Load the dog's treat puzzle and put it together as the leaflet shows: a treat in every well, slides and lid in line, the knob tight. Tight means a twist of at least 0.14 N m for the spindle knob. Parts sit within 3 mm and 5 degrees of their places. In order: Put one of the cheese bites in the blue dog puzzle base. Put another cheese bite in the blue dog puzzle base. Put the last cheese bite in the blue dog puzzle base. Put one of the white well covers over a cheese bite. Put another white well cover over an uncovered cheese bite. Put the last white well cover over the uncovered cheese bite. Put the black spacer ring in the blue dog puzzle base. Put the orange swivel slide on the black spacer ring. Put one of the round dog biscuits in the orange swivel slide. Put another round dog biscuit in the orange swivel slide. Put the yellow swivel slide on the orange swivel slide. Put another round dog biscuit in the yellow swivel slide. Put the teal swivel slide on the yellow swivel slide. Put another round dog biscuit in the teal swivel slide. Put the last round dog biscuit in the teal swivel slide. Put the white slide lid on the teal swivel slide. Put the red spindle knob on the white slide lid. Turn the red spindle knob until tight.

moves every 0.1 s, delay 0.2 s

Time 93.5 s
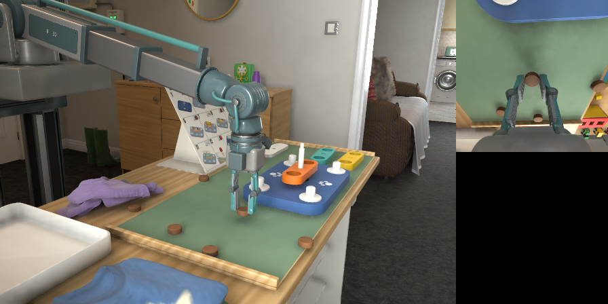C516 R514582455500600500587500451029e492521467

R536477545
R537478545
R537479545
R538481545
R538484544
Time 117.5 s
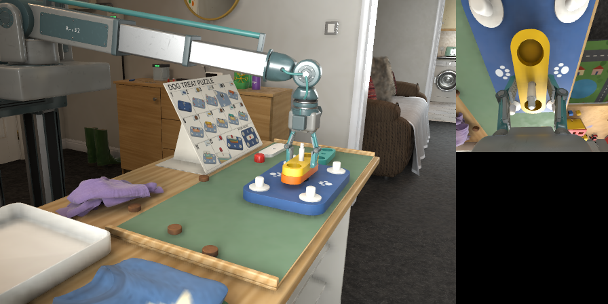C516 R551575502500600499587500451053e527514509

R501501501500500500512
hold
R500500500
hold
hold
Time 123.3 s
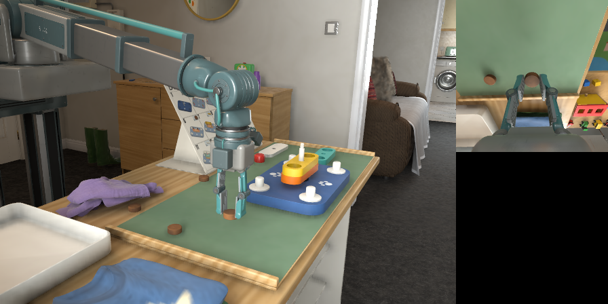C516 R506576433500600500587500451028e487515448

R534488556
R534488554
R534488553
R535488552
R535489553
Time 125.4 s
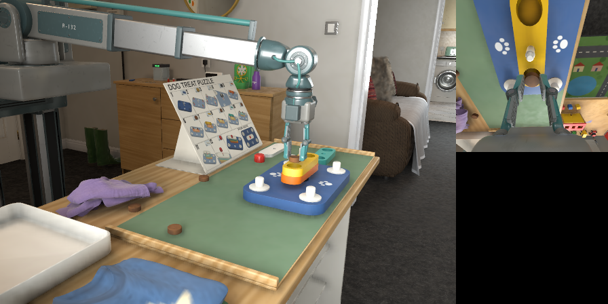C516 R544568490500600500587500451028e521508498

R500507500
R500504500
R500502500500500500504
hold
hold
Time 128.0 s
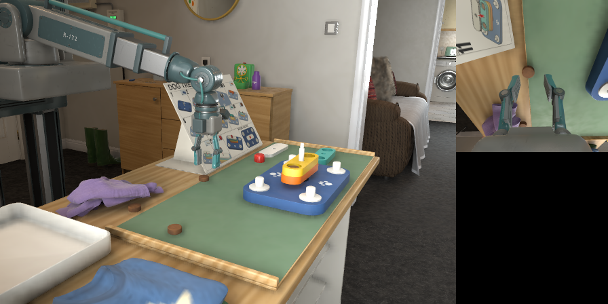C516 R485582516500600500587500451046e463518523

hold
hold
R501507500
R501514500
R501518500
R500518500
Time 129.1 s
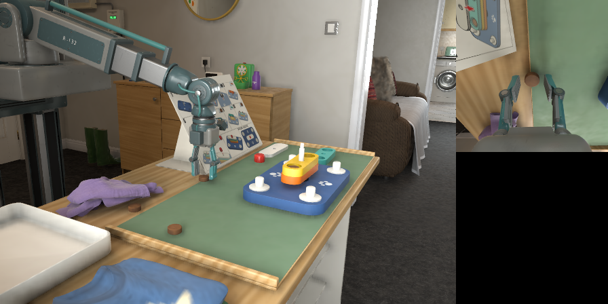C516 R485589516500600500587500451046e463525523

hold
R500500500500501500481
hold
hold
hold
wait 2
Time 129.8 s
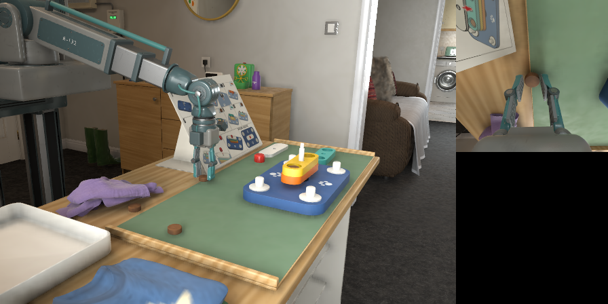C516 R485589516500600500587500451029e463525523

R503494500
R508485499500500500497
R522477500
R541474500
R557475500
R564477500
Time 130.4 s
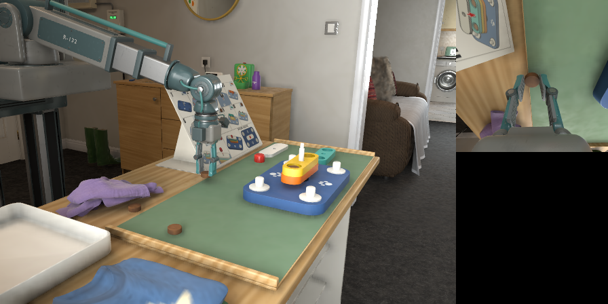C516 R489584516500600500587500451029e468520523

R564478499
R564477500
R565477499
R566477498
R566478498
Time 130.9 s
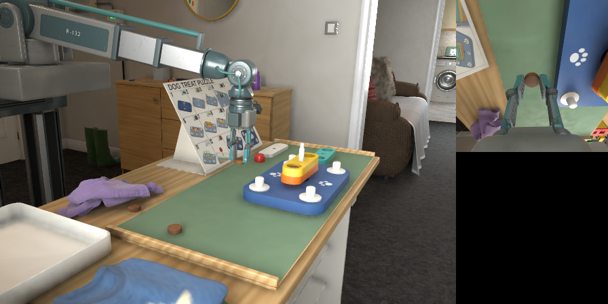C516 R516574516500600500587500451029e495512521

R565479499
R564481499
R562484498
R554492497
R542501498
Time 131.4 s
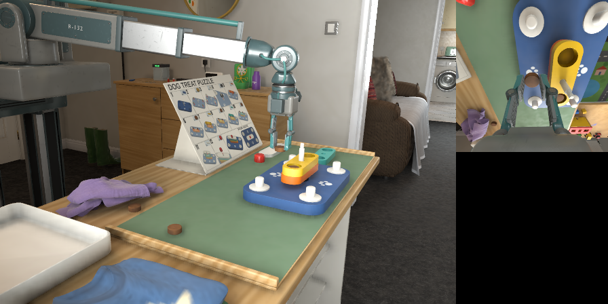C516 R543565514500600500587500451029e522505520

R527507499
R514506500
R505503500
hold
hold
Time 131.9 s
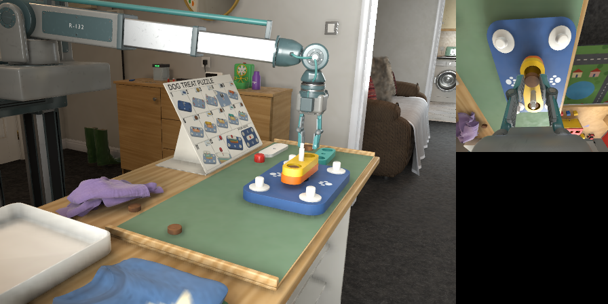C516 R558565514500600500587500451029e534506519

R500505500
R500510501
R500513501
R500512501
R500509500
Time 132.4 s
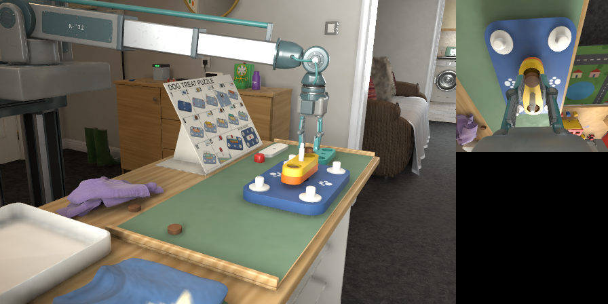C516 R558568514500600500587500451029e533508519

R500507500
hold
R500502501500499500504
hold
hold
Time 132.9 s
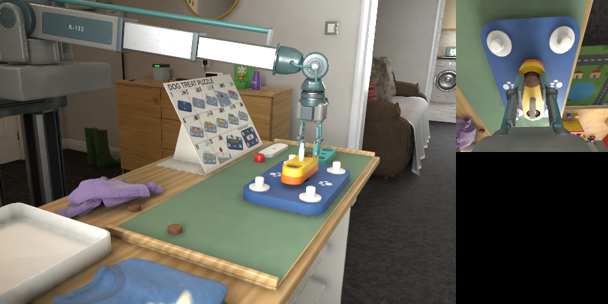C516 R558571514500600500587500451029e533511519

hold
hold
hold
R502493506
R506487514500500500537
R513491532
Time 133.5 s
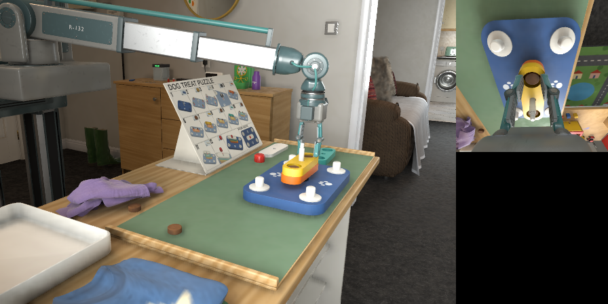C516 R558570514500600500587500451033e534511519

R520500547
R524509557500499500500
R525514561
R525515563500499500500
R527516563500499500500
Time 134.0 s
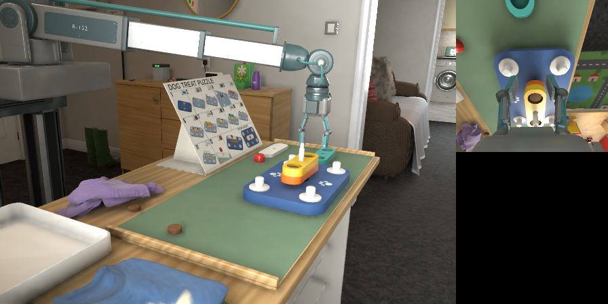C516 R566570533500600500588500452067e541511536

R528516563500499500500
R528516561
R525516559500499500500
R522516556
R517516545500499499500
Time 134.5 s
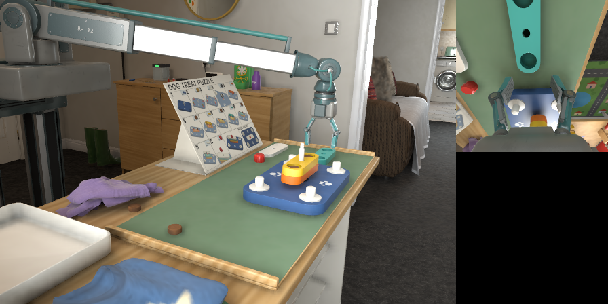C516 R578577559500600499588500453070e553517559

R513515533501499499500
R507511519
hold
hold
hold
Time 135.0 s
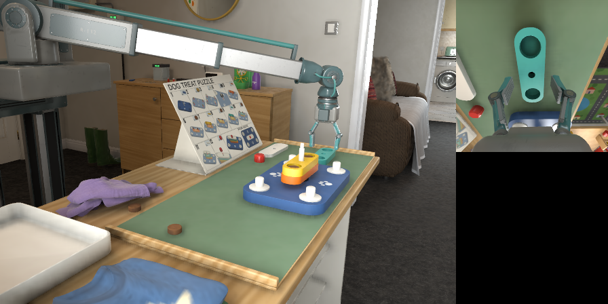C516 R583583572500600500589500454070e558522571

hold
R501507500
R501513499
R500518499
R500517499
R499514499
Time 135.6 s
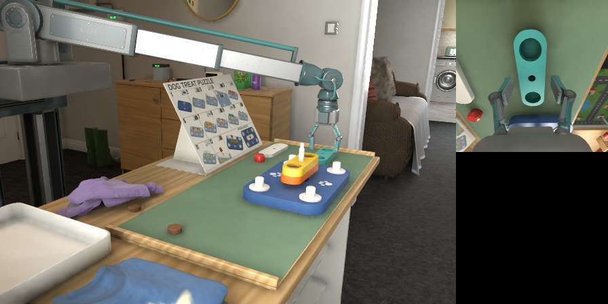C516 R583586572500600500589500454070e558525570

R500509500
R500505500
hold
hold
hold
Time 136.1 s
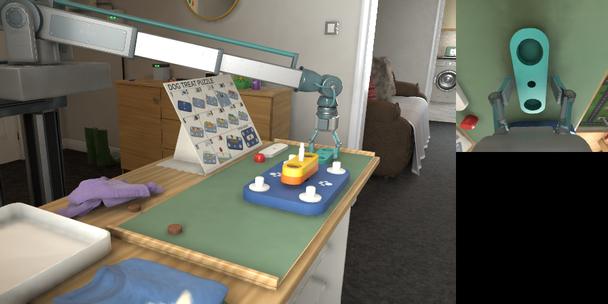C516 R583590572500600500589500454070e558528570

R500500500500500500477
hold
hold
hold
hold
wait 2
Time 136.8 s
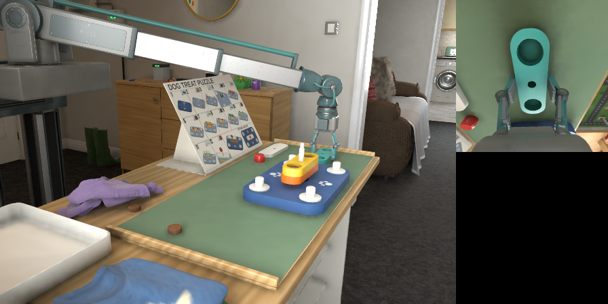C516 R583590572500600500589500454054e558528570

hold
R499493499500500500490
R498482497
R494468488
R489458475
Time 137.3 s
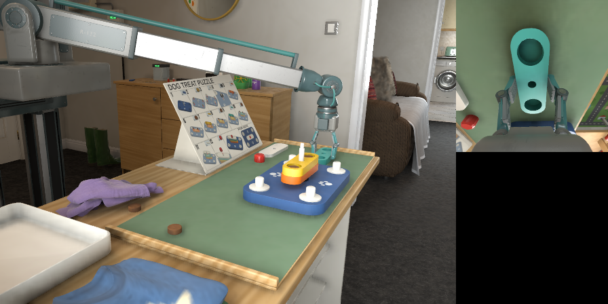C516 R583587572500600500589500454053e558526570

R483455462500501500500
R480456453
R477462447
R476467443499501501500
R475471441
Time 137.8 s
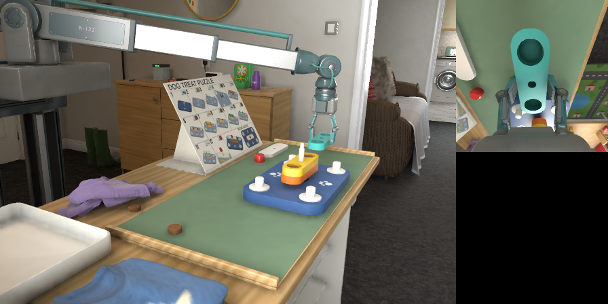C516 R576570557501600500588500453053e551511556

R475473440
R474474439500501500500
R472475440
R472474441
R473474441
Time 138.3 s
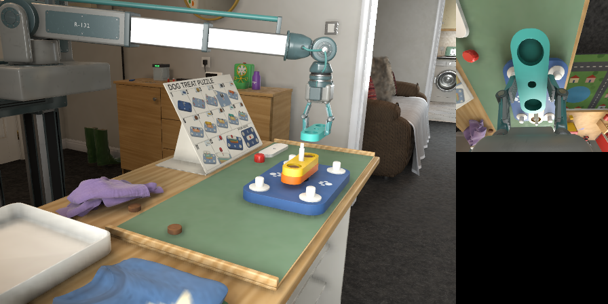C516 R565559531500600500588500452053e540500534

R474479440
R474487441499501500500
R478498449
R484510464
R491514479
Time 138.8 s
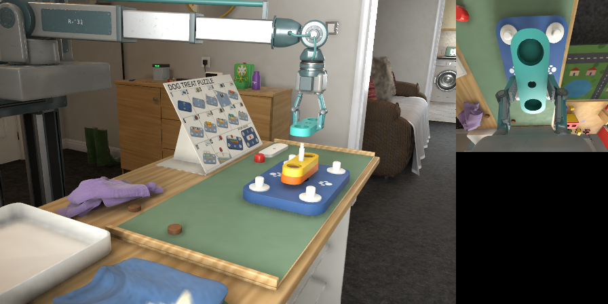C516 R553551507500600500587500451053e529494513

R496511490
hold
hold
hold
R499504501
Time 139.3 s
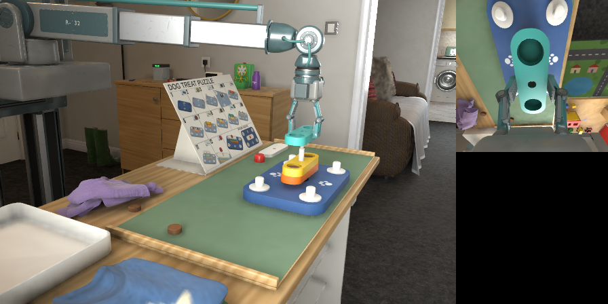C516 R551555501500600499587500451053e527497508

R499508501
R499512501
R499514500
R499513500
R500511500
R500509500
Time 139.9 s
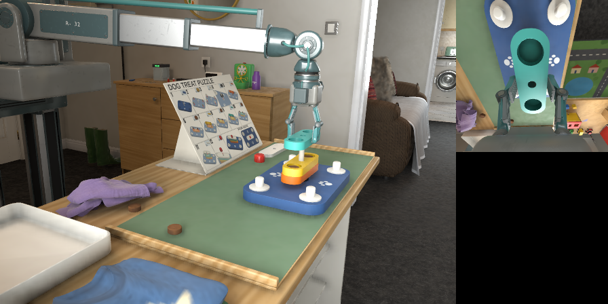C516 R550559502500600499587500451053e526501509

R500508500
R500506500
hold
hold
hold
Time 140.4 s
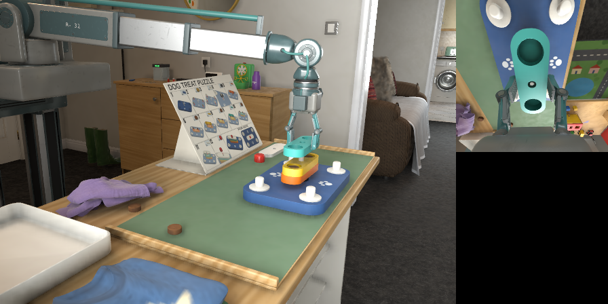C516 R550563502500600499587499451053e526504509

R500506500
R499513501
R499516501
R500514500
R500511500
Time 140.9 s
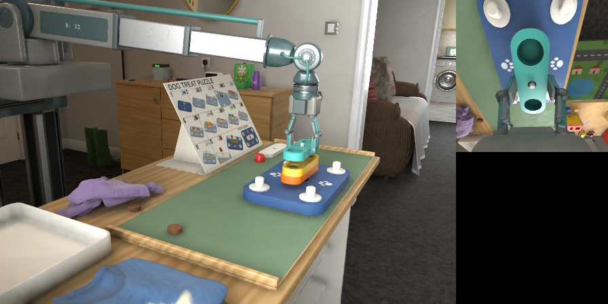C516 R550567502500600499587500451053e526507509

R500509500
hold
hold
hold
R500501500500500500515
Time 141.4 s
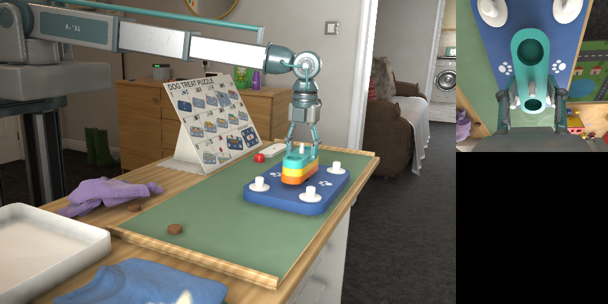C516 R550570502500600499587500451053e526510509

R500501500500500500512
hold
hold
R499498500
R498489499
R495479496500500500487
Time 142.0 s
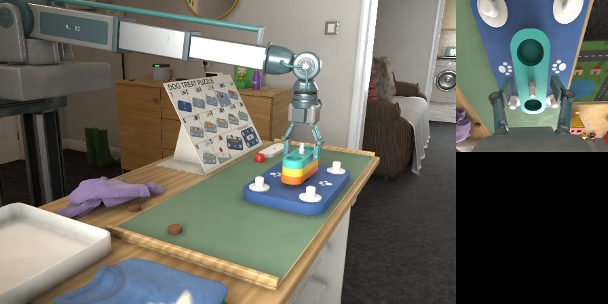C516 R550570502500600499587500451067e526510509

R483474485
R469477473500500500486
R458486463
R453496459
R452504457
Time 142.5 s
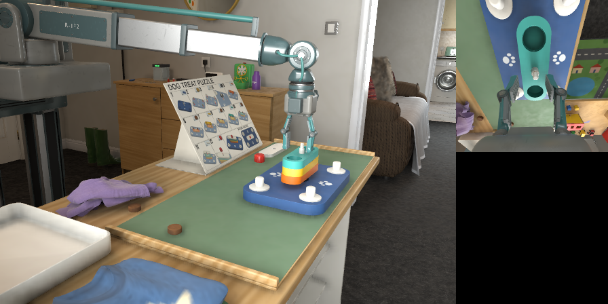C516 R544562496500600499587499451046e518503502

R452510457
R451513457
R451514456
R451513457
R451512457
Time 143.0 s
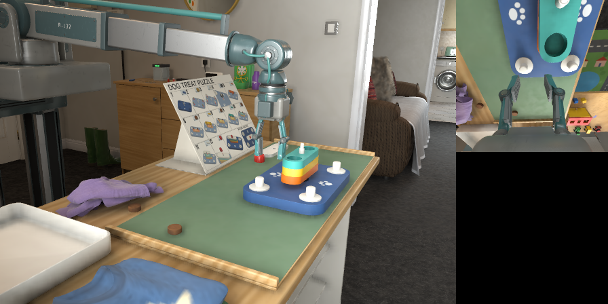C516 R523565478500600500587500451046e498506487

R451512458
R451512457
R452511456
R452511456
R453512457
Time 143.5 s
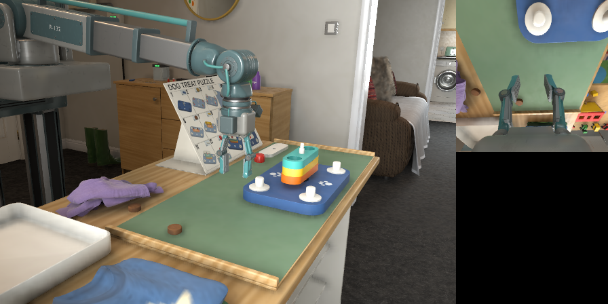C516 R502570460500600500587499451046e479510472

R453513458500500501500
R455515461
R459518465
R468522473
R478522481
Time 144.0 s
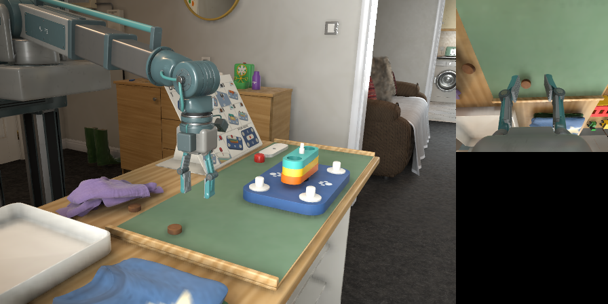C516 R480576441500600500587500451046e462515458

R488516490
hold
R498503499
hold
hold
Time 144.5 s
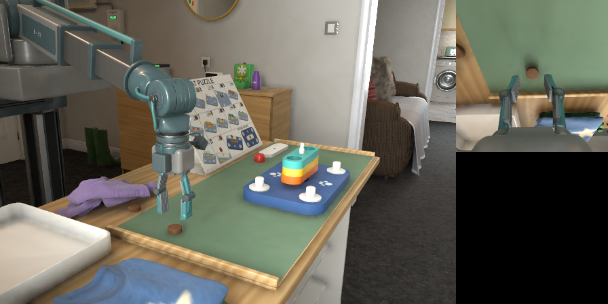C516 R474582437500600500587500451046e457520454

R501506500
R501512499
R501516499
R501516499
R500513499
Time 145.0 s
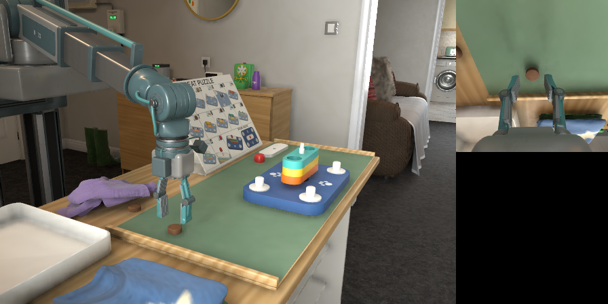C516 R474585436500600500587500451046e458523454

R500509499
hold
R500502500
hold
hold
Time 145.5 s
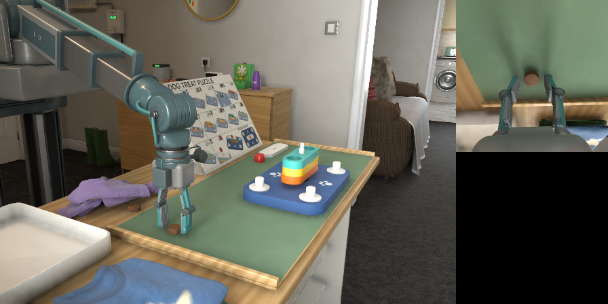C516 R474589436500600500587500451046e458526453

hold
R500500500500500500480
hold
hold
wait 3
R502494501
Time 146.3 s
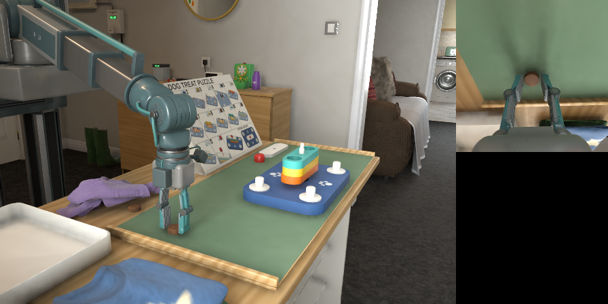C516 R474589436500600500587500451028e458526453

R505484503
R515476511
R528473522
R540474532
R546477538
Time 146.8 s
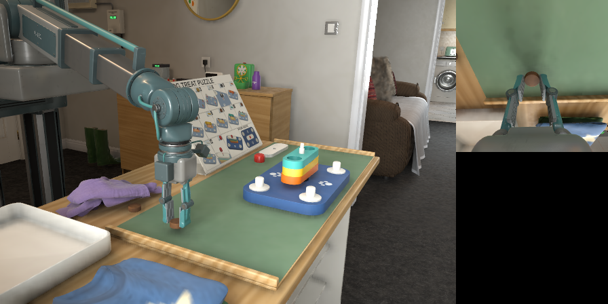C516 R477584438500600500587500451028e461521456

R548479540
R549479540
R549480539
R548481539
R548481538
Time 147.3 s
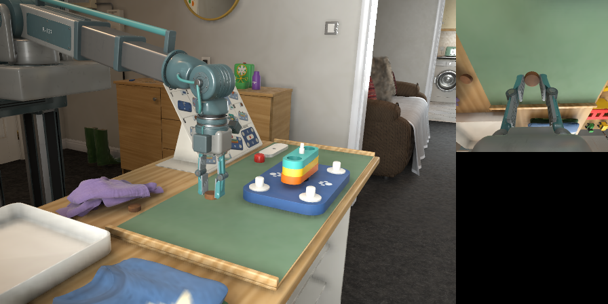C516 R497574454499600499587500451028e479512469

R547481538
R547481537
R546481537
R546482537
R548482538
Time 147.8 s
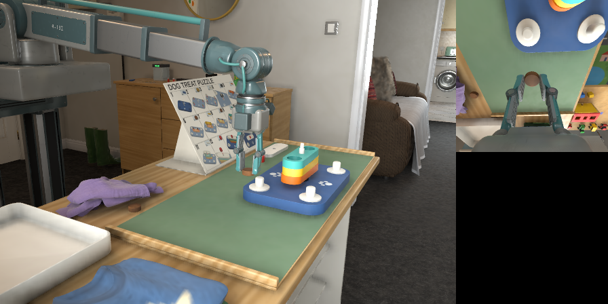C516 R517566469499600499587500451028e498506482

R548482537
R547484535
R540491530
R530501524
R518507515
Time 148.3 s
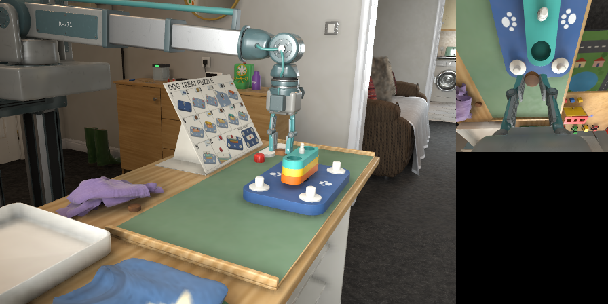C516 R539558486499600499587500451028e516500495

R509507508
hold
hold
hold
R499505500
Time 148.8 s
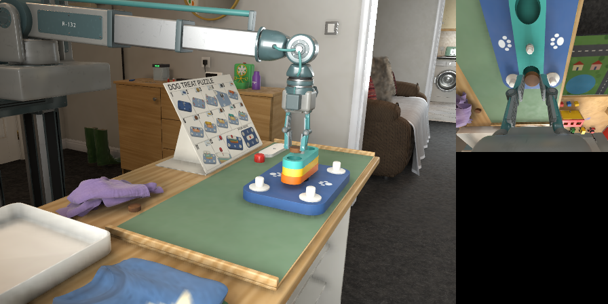C516 R544560490500600500587500451028e521501498

R498510501
R498513501
R499513500
R499510499
R499507499
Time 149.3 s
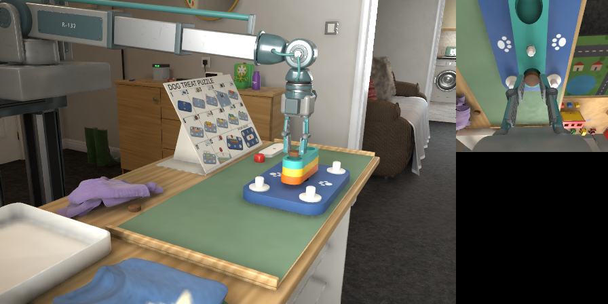C516 R544564490500600500587500451028e520505498

hold
R500501500500500500504
hold
hold
hold
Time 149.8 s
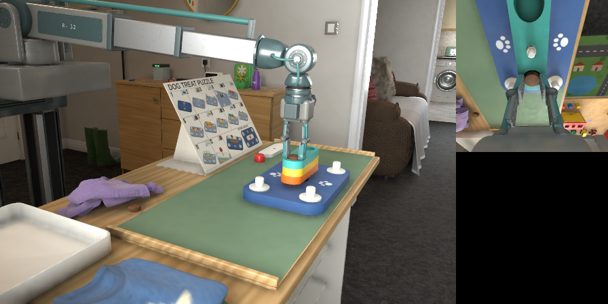C516 R543566490500600500587500451029e520506498

hold
hold
hold
R508499496500500500494
R514498494
R514499494
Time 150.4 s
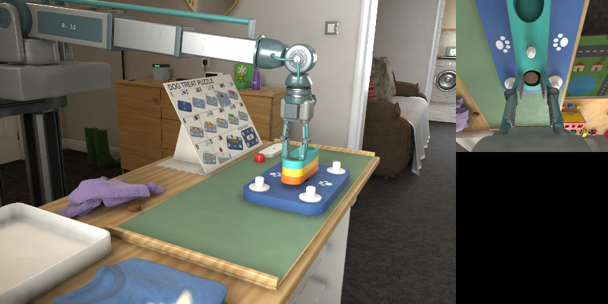C516 R543566490500600500587500451033e521506498

R508501496
R503504498
R500506499
R500506499
hold
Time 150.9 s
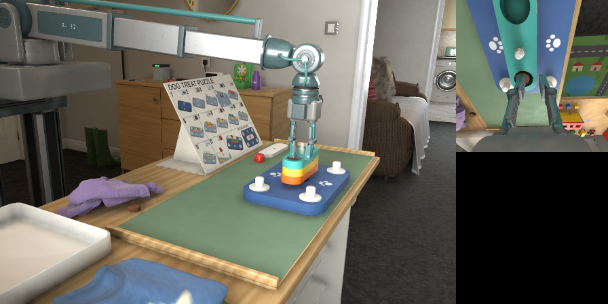C516 R547566488500600500587500451027e524507496

R500501500
R500501500500500500493
hold
hold
hold
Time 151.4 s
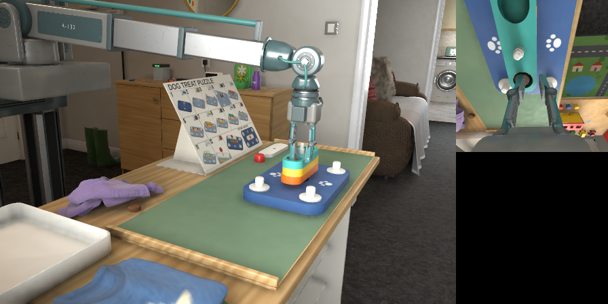C516 R547567487500600500587500451025e524507496

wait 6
R500499500
R500495500
R496493502500500499514
R489493506
R486495507
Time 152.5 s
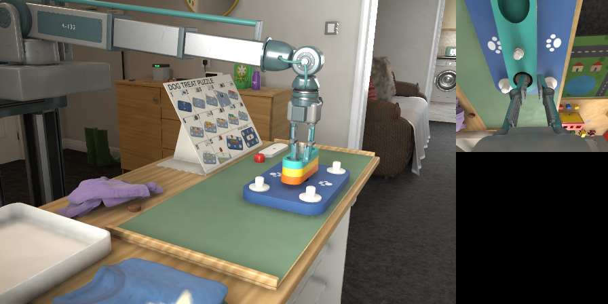C516 R547566487500600500587500451019e524506496

R489497505
R495499502
hold
hold
hold
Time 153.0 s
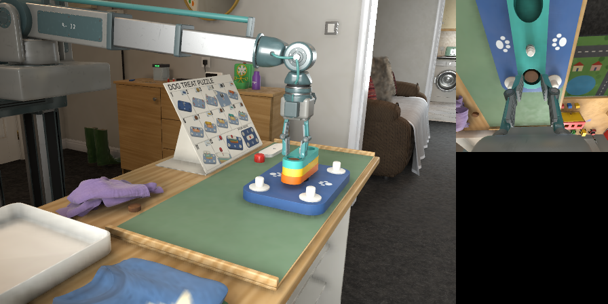C516 R543564489500600500587500451034e520505498

hold
R494492498500498500500
R484486496500495500512
R465489492500490500500
R448499488500485500500
R437508486500481500500
R433513485500480500500
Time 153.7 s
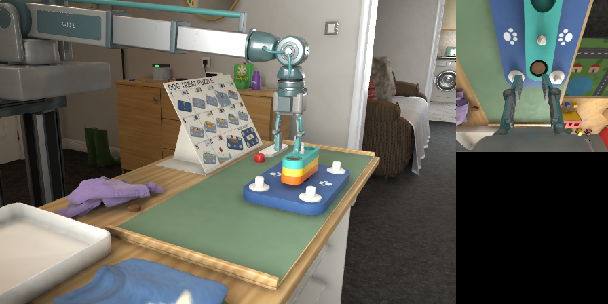C516 R534561487501600500592499460046e510502496

R432514484500479501500
R433514483500479501500
R433514482499479500500
R433514482499480500500
R432513483500480500500
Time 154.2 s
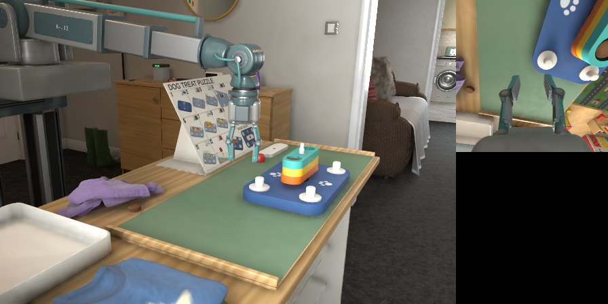C516 R502568480500600500600500493045e483507492

R432514483500480501500
R432514483500479501500
R432514483499479500500
R432514484500479500500
R433514485500480500500
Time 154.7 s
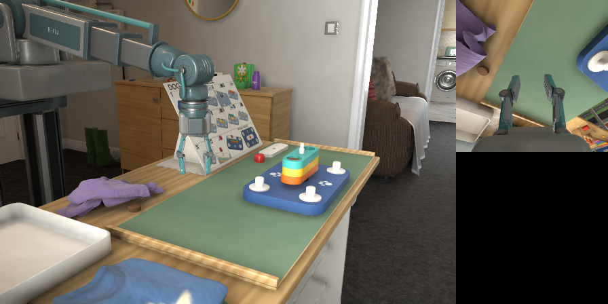C516 R476573474500600500598499520046e456512487

R437516485500480501500
R443519486499482501500
R456521489499485501500
R469521493499489500500
R484514496500493500500
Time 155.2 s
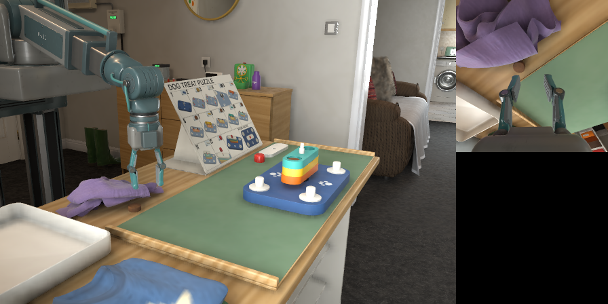C516 R450580468500600500589500546046e433517484

hold
R499502499
R500501500
hold
hold
